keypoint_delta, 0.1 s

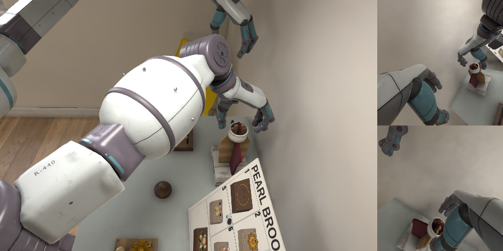R 156 493 469, 0 100 0, 100 0 2, 76, tips 21 10 153, 30 106 155, 6 107 155. L 135 386 696, 0 100 0, -88 0 47, 62, tips 21 -16 153, 30 -99 155, 6 -100 155. Camera 710, 2 73 68, 100 -2 0

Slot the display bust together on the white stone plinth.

R500483500496501500505501500t500500500i500500500m500500500 L500500500496500503504500498t500501500i500500500
